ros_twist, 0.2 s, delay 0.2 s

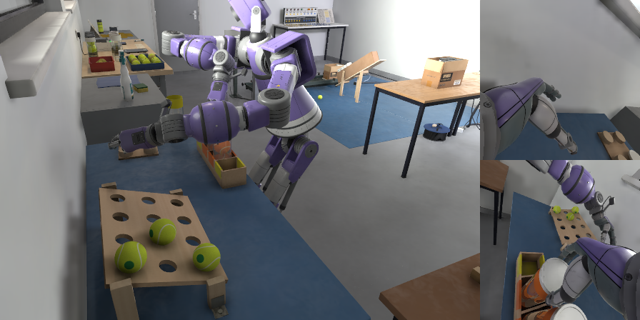R 285 124 221, -1 0 -100, 62 79 0, 74, tips 15 3 124, 24 92 125, 6 92 125, -10 43 55. L 625 234 232, -1 -84 -55, -100 1 0, 94, tips 15 8 124, 24 -101 125, 7 -102 125, -10 -40 66. Base. Camera 690 1245 668, -35 -81 -46, -92 39 0

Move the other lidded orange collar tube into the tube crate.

right_twist: {linear: {x: 0.000, y: 0.000, z: 0.000}, angular: {x: 0.00, y: 0.00, z: 0.00}}
right_gripper: {position: 0.079}
right_thumb: {thumb_x: -0.004, thumb_y: -0.105, thumb_z: 0.000}
right_index: {index_x: 0.005, index_y: 0.064, index_z: -0.005}
right_middle: {middle_x: 0.000, middle_y: 0.054, middle_z: 0.001}
right_ring: {ring_x: 0.000, ring_y: 0.000, ring_z: 0.000}
left_twist: {linear: {x: 0.000, y: 0.000, z: 0.000}, angular: {x: 0.00, y: 0.00, z: 0.00}}
left_gripper: {position: 0.094}
left_thumb: {thumb_x: 0.000, thumb_y: 0.000, thumb_z: 0.000}
left_index: {index_x: 0.000, index_y: 0.000, index_z: 0.000}
left_middle: {middle_x: 0.000, middle_y: 0.000, middle_z: 0.000}
left_ring: {ring_x: 0.000, ring_y: 0.000, ring_z: 0.000}
cmd_vel: {linear: {x: 0.000, y: 0.000}, angular: {z: 0.00}}
